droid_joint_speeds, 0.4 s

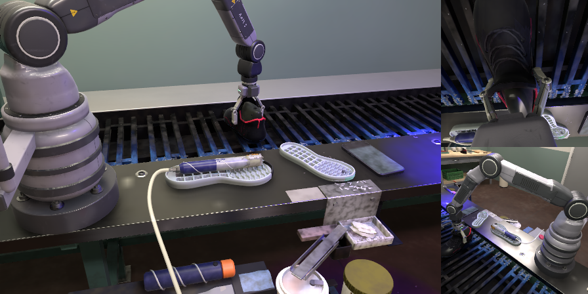R joints -30 68 77 0 34 -70, 460 262 57, 1 0 -100, 99 17 1, 68. Camera 176 -671 495, 19 86 -48, 98 -21 1

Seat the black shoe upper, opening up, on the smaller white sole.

[0.00, -0.32, 0.12, 0.00, 0.20, 0.00, 0.36]
